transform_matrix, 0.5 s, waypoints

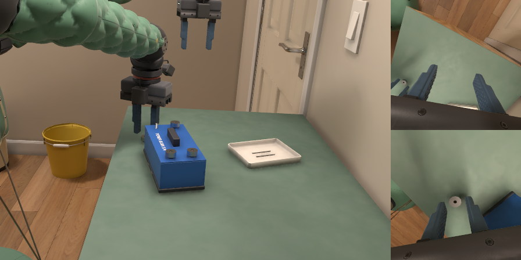R 586 -189 32, 0 0 -100, 91 -41 0, 32. L 716 19 203, -1 0 -100, 98 20 -1, 60. Camera 598 -1126 416, 11 92 -38, 99 -9 7
right matrix: 0.406 0.914 0.001 0.586 0.914 -0.406 0.003 -0.189 0.003 -0.001 -1.000 0.032; gripper: 0.032
left matrix: -0.197 0.980 -0.006 0.716 0.980 0.197 0.001 0.019 0.003 -0.005 -1.000 0.203; gripper: 0.060

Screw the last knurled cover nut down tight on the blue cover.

right matrix: 0.406 0.914 0.000 0.585 0.914 -0.406 0.003 -0.189 0.003 -0.001 -1.000 0.017
left matrix: -0.211 0.977 -0.005 0.716 0.977 0.211 -0.002 0.020 -0.001 -0.005 -1.000 0.203
